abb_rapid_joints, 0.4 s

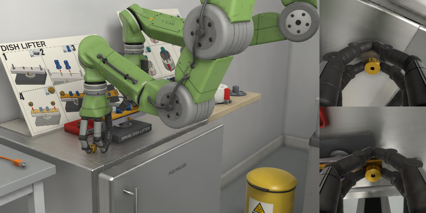R joints -10 -8 73 37 134 127 -115, 526 -117 89, 0 0 -100, -17 -99 0, 0, tips 18 -4 146, 18 7 146, -18 18 146, -18 -18 146. L joints -11 10 4 96 124 143 59, 480 120 18, 0 -1 -100, -25 97 -1, 0, tips 18 4 145, 18 -6 146, -18 -17 146, -18 17 146. Torso joints 781. Base. Camera -214 927 422, 51 -82 -27, -85 -53 1
T_ROB_R: MoveAbsJ [-10.3,-8.1,73.4,36.7,134.5,127.4,-115.2], vmax, fine, tool0;
T_ROB_R: g_MoveTo 0.0;
T_ROB_R: Set_thumb [18.4,-4.4,145.7];
T_ROB_R: Set_index [18.4,6.5,145.9];
T_ROB_R: Set_middle [-18.4,18.1,146.1];
T_ROB_R: Set_ring [-18.4,-17.8,146.1];
T_ROB_L: MoveAbsJ [-10.8,10.2,4.1,96.0,124.4,142.6,59.4], vmax, fine, tool0;
T_ROB_L: g_MoveTo 0.0;
T_ROB_L: Set_thumb [18.3,3.7,145.1];
T_ROB_L: Set_index [18.4,-6.4,145.5];
T_ROB_L: Set_middle [-18.4,-17.5,145.8];
T_ROB_L: Set_ring [-18.4,17.3,145.8];
Set_torso [781.1];
Set_base [0.0,0.0,0.0];

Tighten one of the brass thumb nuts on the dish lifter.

T_ROB_R: MoveAbsJ [-9.9,-8.3,72.2,39.0,133.4,129.1,-104.1], vmax, fine, tool0;
T_ROB_R: g_MoveTo 0.5;
T_ROB_R: Set_thumb [18.4,4.6,141.4];
T_ROB_R: Set_index [18.4,-6.6,139.3];
T_ROB_R: Set_middle [-18.4,4.9,141.3];
T_ROB_R: Set_ring [-18.4,-4.0,141.1];
T_ROB_L: MoveAbsJ [-10.8,10.1,4.1,96.2,124.4,142.7,59.4], vmax, fine, tool0;
T_ROB_L: Set_thumb [18.3,-11.3,137.1];
T_ROB_L: Set_index [18.4,16.7,132.5];
T_ROB_L: Set_middle [-18.4,7.4,134.8];
T_ROB_L: Set_ring [-18.4,-7.4,134.9];
Set_base [0.0,-0.1,0.0];
